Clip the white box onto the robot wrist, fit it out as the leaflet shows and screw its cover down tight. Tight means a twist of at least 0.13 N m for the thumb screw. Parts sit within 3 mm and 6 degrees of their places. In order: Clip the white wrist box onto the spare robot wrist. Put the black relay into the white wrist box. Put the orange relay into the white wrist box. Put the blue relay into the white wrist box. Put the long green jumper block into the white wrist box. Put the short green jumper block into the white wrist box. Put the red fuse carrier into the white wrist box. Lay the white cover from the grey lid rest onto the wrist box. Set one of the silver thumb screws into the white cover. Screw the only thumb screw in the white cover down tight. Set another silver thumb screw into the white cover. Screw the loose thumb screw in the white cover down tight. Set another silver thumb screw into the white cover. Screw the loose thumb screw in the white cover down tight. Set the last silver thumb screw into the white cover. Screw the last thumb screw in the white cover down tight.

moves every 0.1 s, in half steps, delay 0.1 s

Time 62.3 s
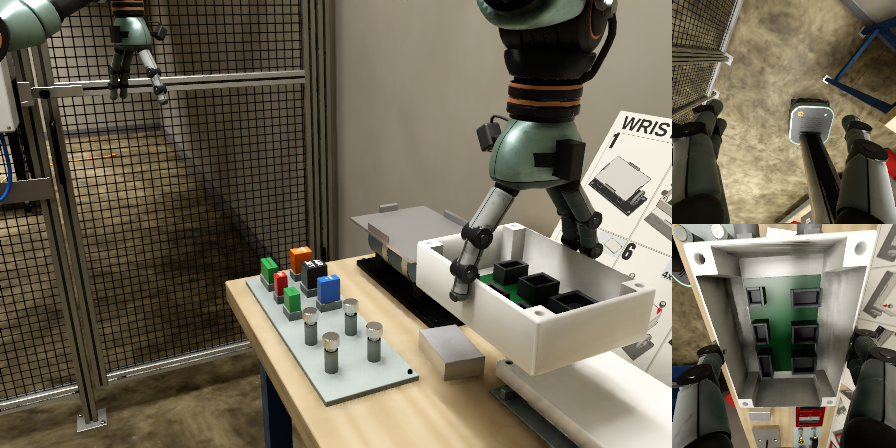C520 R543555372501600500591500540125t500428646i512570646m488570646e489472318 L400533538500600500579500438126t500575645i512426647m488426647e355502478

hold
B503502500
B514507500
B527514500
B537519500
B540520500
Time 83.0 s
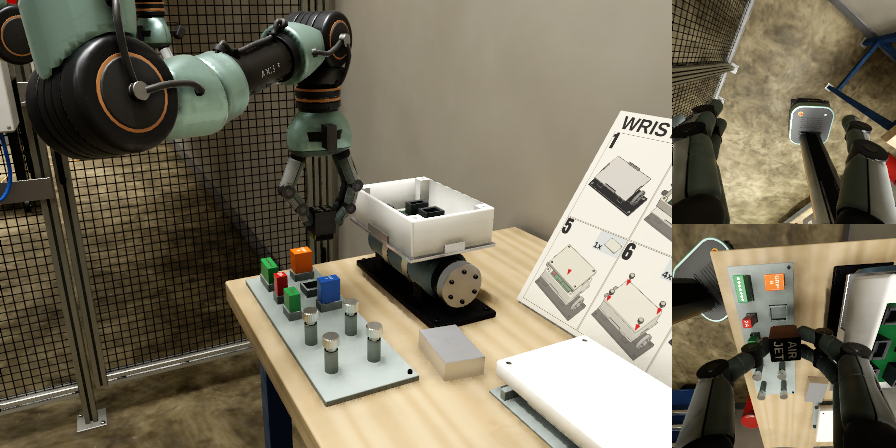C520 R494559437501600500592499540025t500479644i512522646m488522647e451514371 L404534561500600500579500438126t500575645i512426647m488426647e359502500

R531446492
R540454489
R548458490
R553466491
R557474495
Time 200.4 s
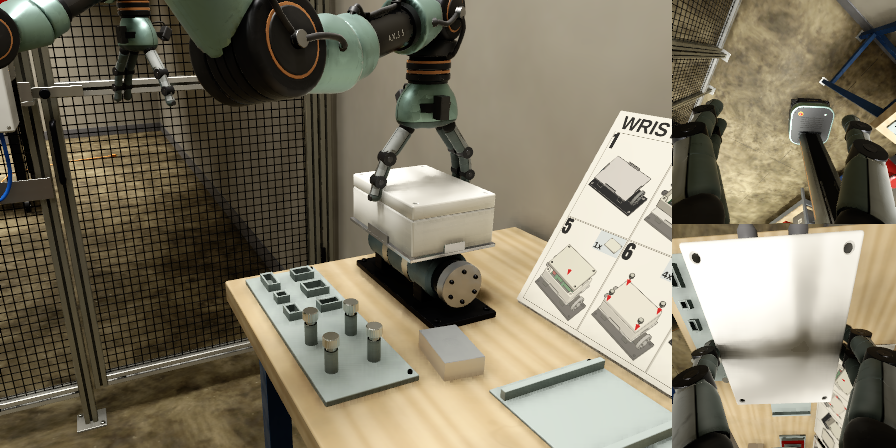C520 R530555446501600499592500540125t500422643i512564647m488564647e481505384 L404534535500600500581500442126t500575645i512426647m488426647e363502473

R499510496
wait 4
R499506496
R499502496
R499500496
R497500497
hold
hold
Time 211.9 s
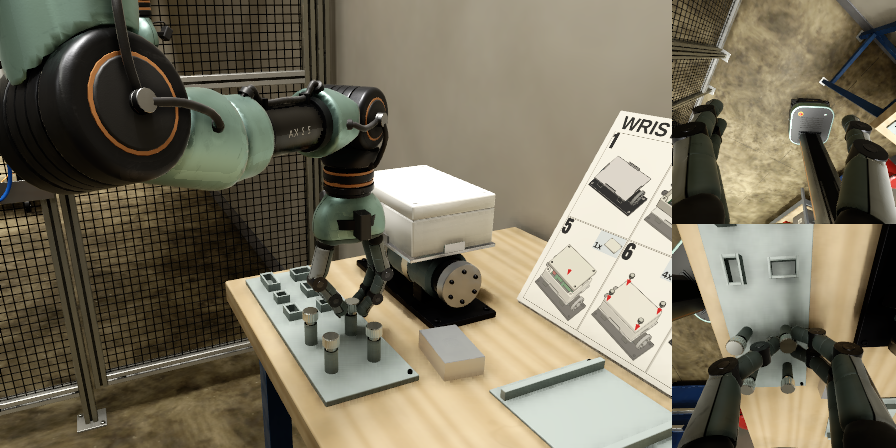C520 R502582408501600499591500540009t500488645i512515647m488514646e458513342 L404534535500600500581500442126t500575645i512426647m488426647e363502473

R497494497
R497488497
R497484497
R497480497
R497472497
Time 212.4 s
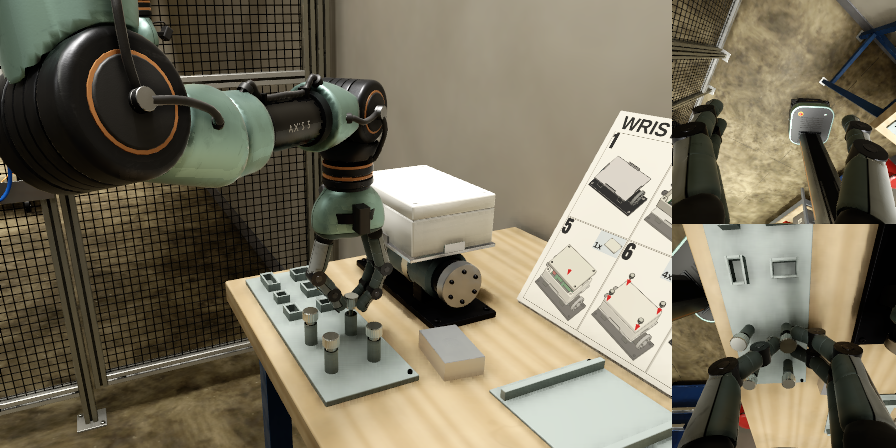C520 R502579408501600499591499540009t500488645i512515647m488514646e459513341 L404534535500600500581500442126t500575645i512426647m488426647e363502473

R497468497
R499470499
R499472499
R500462500
R501446501
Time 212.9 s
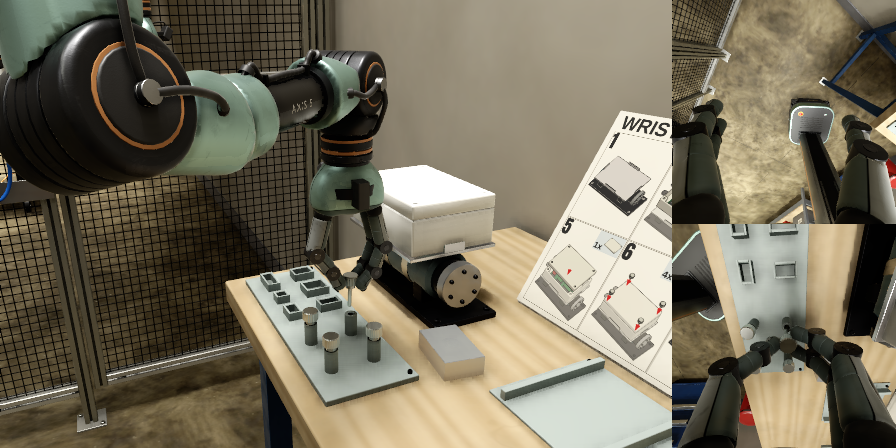C520 R502570408501600499591499540009t500488645i512515647m488514646e461512339 L404534535500600500581500442126t500575645i512426647m488426647e363502473

R504438501
R507438502
R511436506
R515438510
R518440510
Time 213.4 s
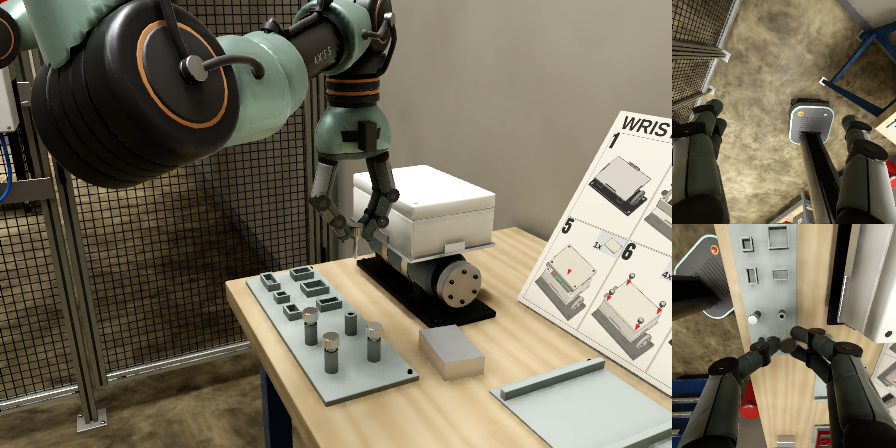C520 R505554410501600499591499540009t500488645i512515647m488514646e470510339 L404534535500600500581500442126t500575645i512426647m488426647e363502473

R520438512
R522448515
R529456519
R538466525
R546474531
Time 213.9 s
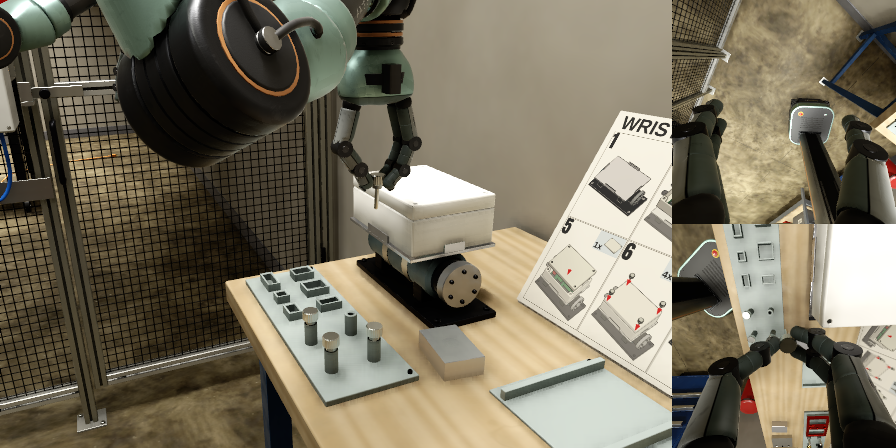C520 R513540415501600499591500540009t500488645i512515647m488514646e481507346 L404534535500600500581500442126t500575645i512426647m488426647e363502473

R548486529
R542496523
R532502516
R518502507
R507500502
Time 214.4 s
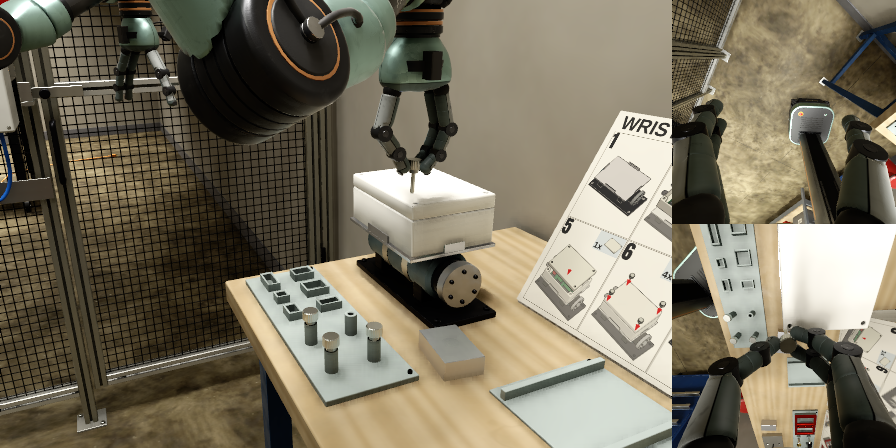C520 R523540421501600499592500540009t500488645i512515647m488514646e486506355 L405534535500600500581500442126t500575645i512426647m488426647e363502473

hold
hold
hold
R497500500501500499500
R497502500
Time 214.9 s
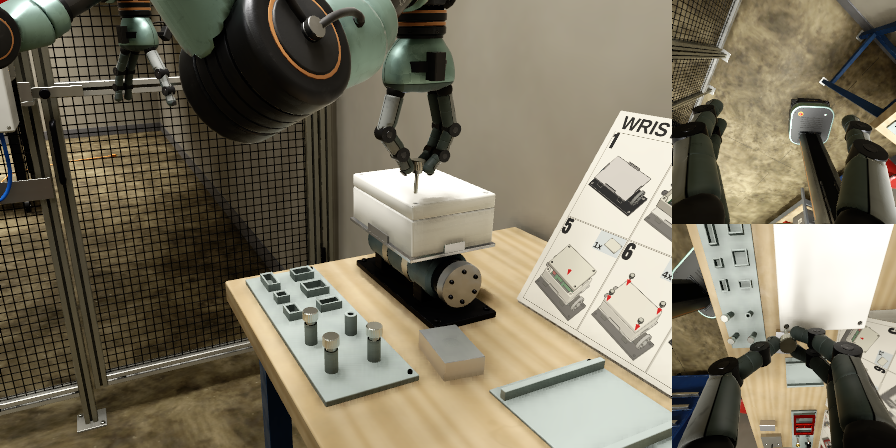C520 R523540421501600499591499540009t500488645i512515647m488514646e485506355 L404534535500600500581500442126t500575645i512426647m488426647e363502473

R499504499503500497500
R497506497
R497506497503500497500
R497504497504500496500
R497504497
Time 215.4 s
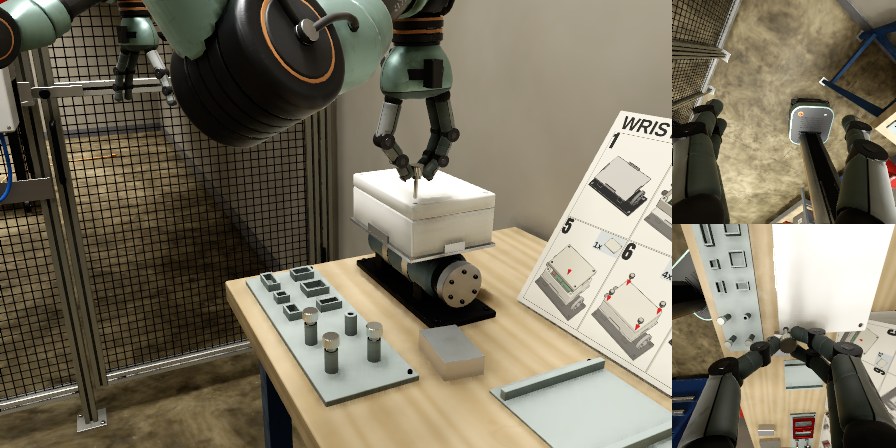C520 R523542421504600502591496540009t500488645i512515647m488514646e484506352 L404534535500600500581500442126t500575645i512426647m488426647e363502473

R497504497501500499500
Rt500510496i500489496
hold
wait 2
R497500500
R497502500
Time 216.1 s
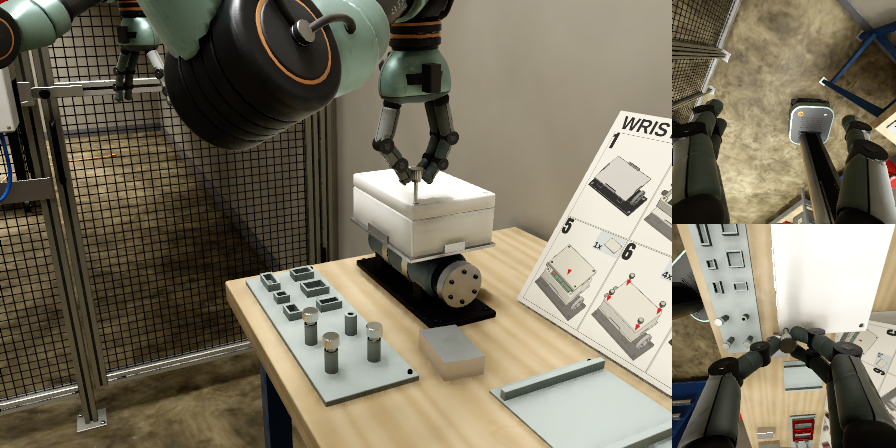C520 R523543421504600503591495540009t500488645i512515647m488514646e484507352 L404534535500600500581500442126t500575645i512426647m488426647e363502473

R499504499
R497504497
R497506497
R499508499
R499508499
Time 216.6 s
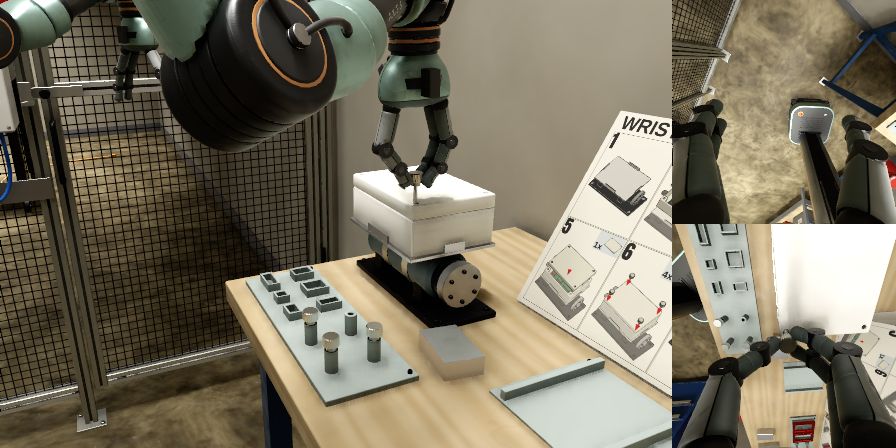C520 R523544421504600503591495540009t500488645i512515647m488513646e483507352 L404534535500600500581500442126t500575645i512426647m488426647e363502473

R497508500
R497508500
R497508500
R499506499
R499504499
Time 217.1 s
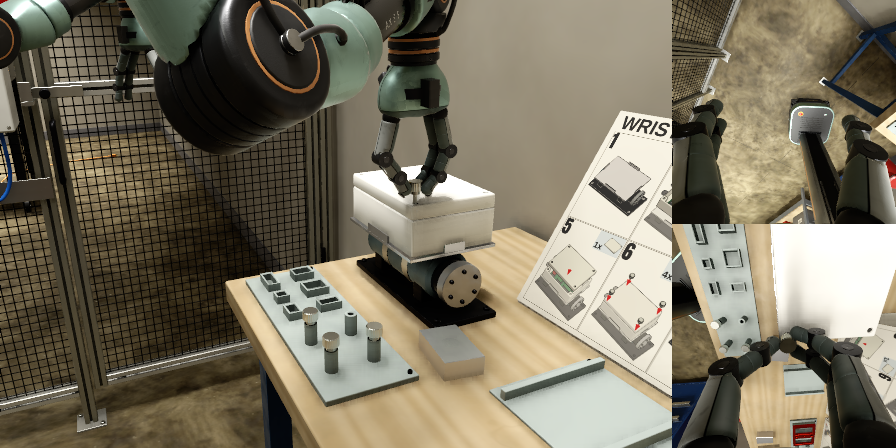C520 R523547421504600503591495540009t500488645i512515647m488513646e481508352 L404534535500600500581500442126t500575645i512426647m488426647e363502473

R499502499
R497502497
R497502497
R499502499
R499504499
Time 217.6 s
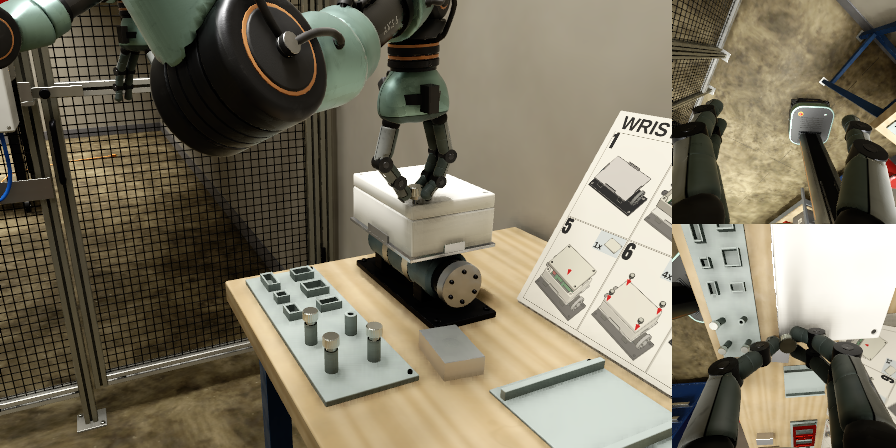C520 R523548421504600503591495540009t500488645i512515647m488513646e481508352 L404534535500600500581500442126t500575645i512426647m488426647e363502473

hold
R499498499i500488495m500490496
R497498500t500512495m500489495
hold
Ri500488495m500490496
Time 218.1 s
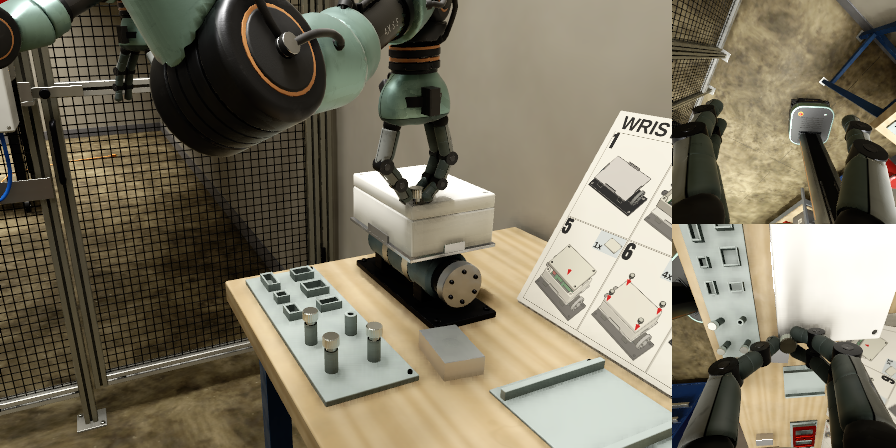C520 R523549421504600503591495540009t500488645i512515647m488513646e481508352 L404534535500600500581500442126t500575645i512426647m488426647e363502473

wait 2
Rt500511496i500489496m500491497
Rt500505498i500495498m500496498
R499496499497500503500t500499500i500501500m500501500
R500494500496500504500t500498500i500502500m500502500
R501492501496500504500t500497500i500502500m500502500
R501492501497500503500t500496500i500503500m500503500
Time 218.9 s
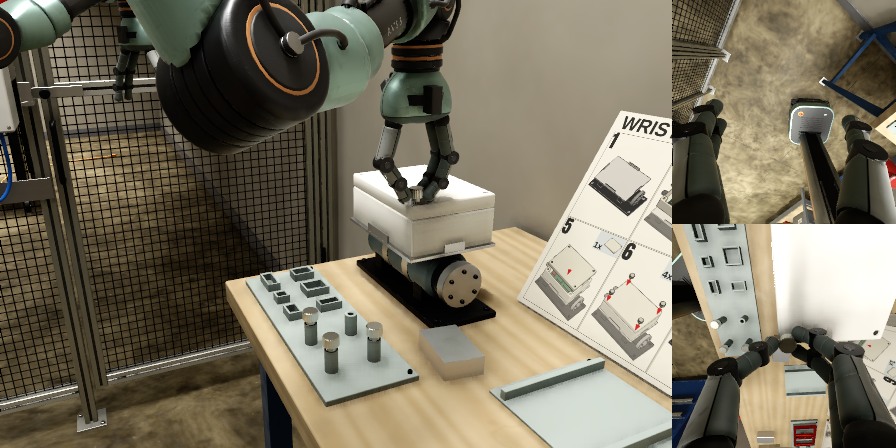C520 R524548422501600500591499540014t500485646i512517647m488516646e482508354 L404534535500600500581500442126t500575645i512426647m488426647e363502473

Rt500493500i500504500m500506500
R499496499t500494499i500503500
Rt500496500i500501500m500502500
Rt500499500
hold
R500500497
hold
